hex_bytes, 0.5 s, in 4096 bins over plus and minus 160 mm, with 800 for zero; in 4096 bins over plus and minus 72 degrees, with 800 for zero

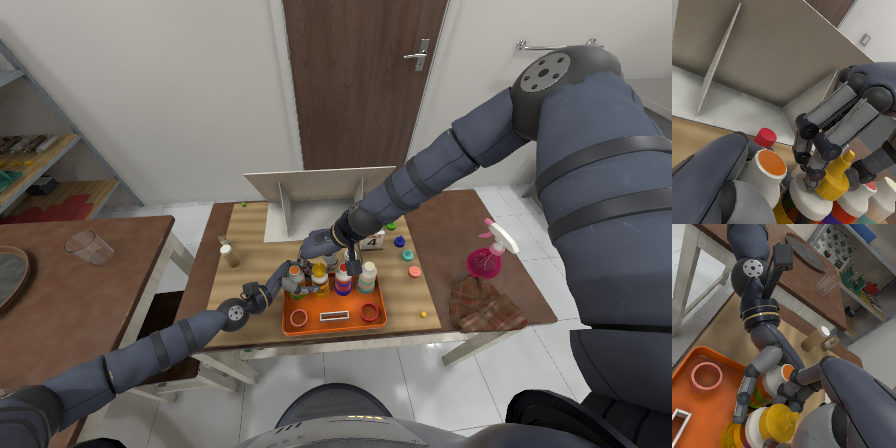R -45 561 313, 0 100 0, -100 0 9, 27, tips 15 24 124, 24 66 125, 5 65 125, -10 43 56, -22 42 51. L -59 613 318, 93 36 10, 10 0 -99, 36, tips 15 -13 124, 20 -65 126, 4 -63 126, -13 -58 121, -28 -60 110. Base. Camera 701, 0 77 64, 100 0 0

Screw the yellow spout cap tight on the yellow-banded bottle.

7EA7FB8098007FDC56E008008008008008008008008008008008008008008008007FE7DA7F2800800800C8B8047A97E78018207F68068107F9800800800800800800800800800
